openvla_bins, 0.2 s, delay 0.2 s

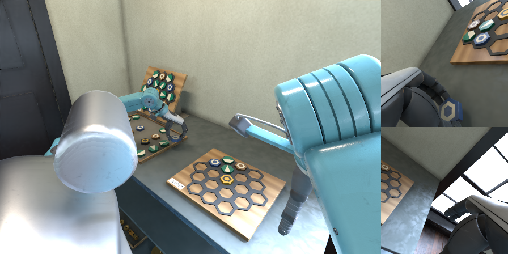R 183 128 317, -3 89 46, 83 -24 51, 96, tips 15 -12 123, 21 106 124, 4 106 125. L -68 48 945, -3 89 46, -96 9 -25, 39, tips 15 -19 124, 21 -73 125, 4 -74 125. Base. Camera 550, 3 -89 -46

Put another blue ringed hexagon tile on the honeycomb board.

128 128 128 128 128 128 255 128 128 128 128 128 128 128 128 128 157 138 107 128 127 128 65 128 128 128 128 128 128 128 128 128 128 128 128
